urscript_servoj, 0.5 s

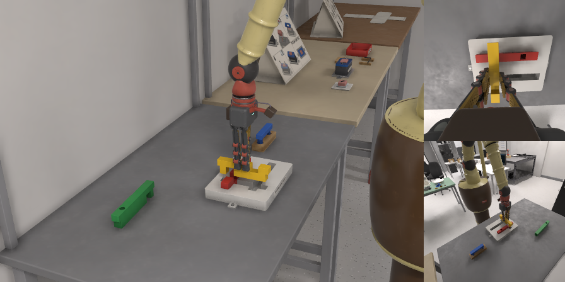R joints -2 29 37 93 0 22 2, 557 15 103, 0 0 -100, 0 -100 0, 23. Torso joints 419. Base. Camera 36 1302 811, 39 -82 -42, -91 -42 -3
servoj([-0.0279, 0.5029, 0.6398, 1.6146, -0.0014, 0.3833, 0.0302])
rq_move(210)
set_torso([0.419])
set_base([0.000, 0.000, 0.0000])

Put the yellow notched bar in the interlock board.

servoj([-0.0270, 0.5276, 0.6483, 1.6001, -0.0016, 0.3640, 0.0295])
rq_move(255)
set_base([0.000, 0.000, 0.0001])
